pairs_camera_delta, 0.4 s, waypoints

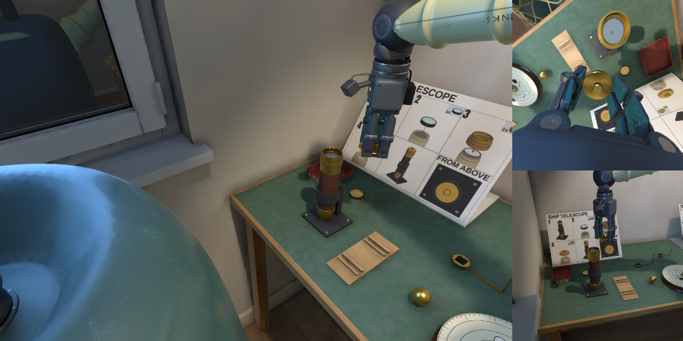R 254 -60 636, 4 82 58, 23 -57 79, 47. Base. Camera 1362, -5 -81 -58

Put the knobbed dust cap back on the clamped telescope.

position x=-77 y=-11 z=+16 rotation rx=-0.1 ry=+0.0 rz=+0.1 grip=-10 | base forward=+0 left=+0 turn_left=+0.0
